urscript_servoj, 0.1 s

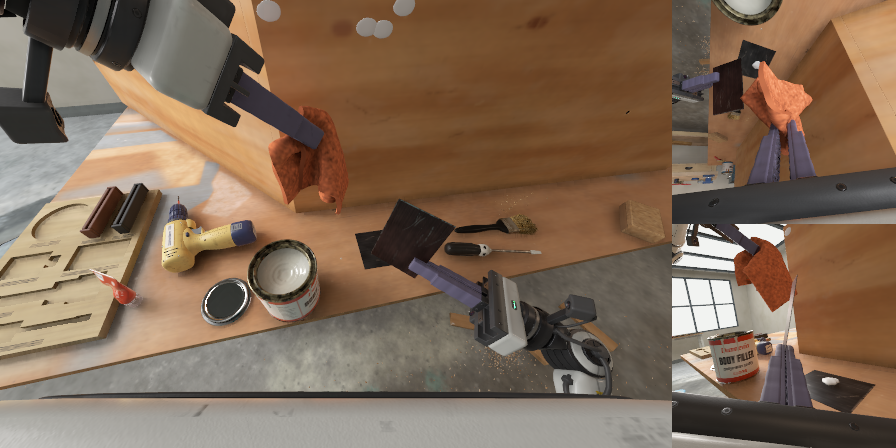R joints -29 7 23 123 -69 73 -67, 341 -149 1001, 52 84 12, 83 -47 -28, 0. L joints 136 49 -100 129 103 -53 -142, 406 37 1218, 47 -53 -71, 74 67 0, 11. Torso joints 401. Base. Head 0 51. Camera 146 0 1364, 62 0 -78, 0 -100 0
servoj([-0.5027, 0.1147, 0.3933, 2.1529, -1.2045, 1.2656, -1.1732]) # right
rq_move(255) # right
servoj([2.3690, 0.8549, -1.7407, 2.2477, 1.7969, -0.9333, -2.4750]) # left
rq_move(234) # left
set_torso([0.401])
set_base([0.000, 0.000, 0.0000])
set_head([0.0002, 0.8984])

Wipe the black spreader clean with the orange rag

servoj([-0.6233, 0.0719, 0.3821, 2.1928, -1.1965, 1.1944, -0.9292]) # right
servoj([2.3673, 0.8569, -1.7395, 2.2469, 1.7999, -0.9321, -2.4834]) # left
rq_move(244) # left
set_base([0.000, 0.000, 0.0002])
